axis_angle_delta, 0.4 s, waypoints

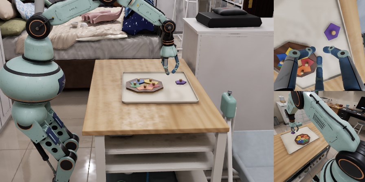R 642 29 82, 8 1 -100, 52 -85 4, 25, tips 0 -21 147, 18 10 147, -18 10 147. Base. Camera 368 -1632 661, 5 92 -39, 100 -5 1

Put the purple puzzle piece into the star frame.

position: 6.9 1.4 -1.8; rotation: 0.01 -0.69 0.72 3.2; gripper: 2.5; thumb: 0.0 0.0 0.0; index: 0.0 0.0 0.0; middle: -0.1 0.0 0.1
base: 0.0 0.0 0.0
